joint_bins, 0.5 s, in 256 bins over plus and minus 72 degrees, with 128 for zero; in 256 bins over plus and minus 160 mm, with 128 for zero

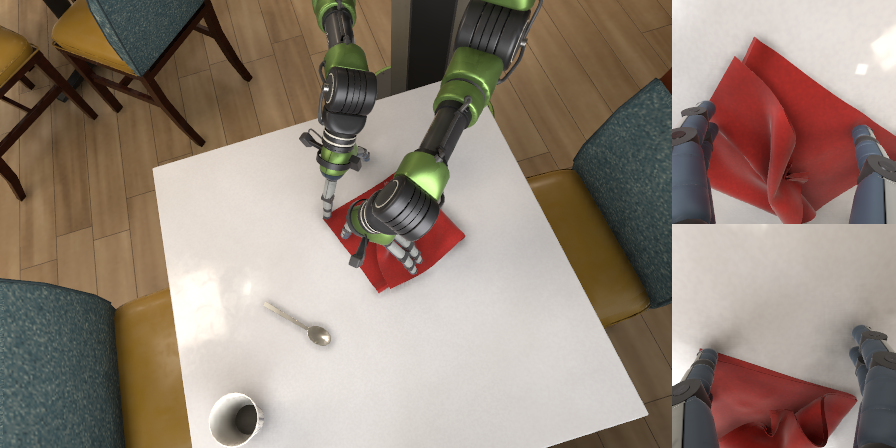R joints -36 14 84 -23 -68 -140, 521 59 17, -5 0 -100, -100 1 5, 126, tips 0 -77 145, 12 74 147, -12 74 147. L joints 2 25 69 34 -94 91, 619 191 23, 0 11 -99, 1 -99 -11, 126, tips 0 78 144, 12 -74 147, -12 -74 147. Torso joints 607. Camera 886 342 879, -29 -27 -92, -48 87 -10

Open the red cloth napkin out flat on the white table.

128 128 128 128 128 128 255 128 129 129 128 128 128 128 128 128 134 134 123 128 123 124 255 128 125 129 128 128 128 128 128 128 128
